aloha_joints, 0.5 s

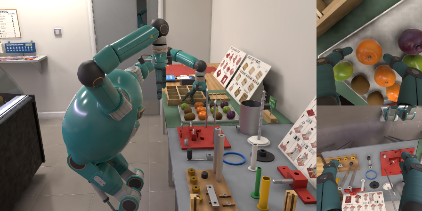R joints 70 135 1 109 144 -112 -55, 288 -350 307, 0 0 -100, 0 100 0, 126, tips 0 -75 146, 12 74 147, -12 74 147. L joints 131 82 -96 111 -74 81 24, 493 250 42, -1 0 -100, 87 -50 -1, 94, tips 0 38 145, 12 -42 147, -12 -103 128. Torso joints 335. Base. Camera 346 -1449 629, -6 94 -33, 100 5 -2
[2.294, 1.439, -1.672, 1.930, -1.295, 1.419, 0.412, 0.75, 0.000, 0.038, 0.145, 0.012, -0.042, 0.147, -0.012, -0.103, 0.128, 1.218, 2.355, 0.013, 1.901, 2.507, -1.963, -0.964, 1.00, 0.000, -0.075, 0.146, 0.012, 0.074, 0.147, -0.012, 0.074, 0.147, 0.335, 0.000, 0.000, 0.000]

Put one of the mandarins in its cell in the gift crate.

[2.287, 1.437, -1.673, 1.933, -1.300, 1.411, 0.415, 0.66, 0.000, 0.031, 0.144, 0.012, -0.033, 0.147, -0.012, -0.103, 0.128, 1.218, 2.355, 0.013, 1.901, 2.507, -1.963, -0.964, 1.00, 0.000, -0.075, 0.146, 0.012, 0.074, 0.147, -0.012, 0.074, 0.147, 0.335, 0.000, 0.000, 0.000]
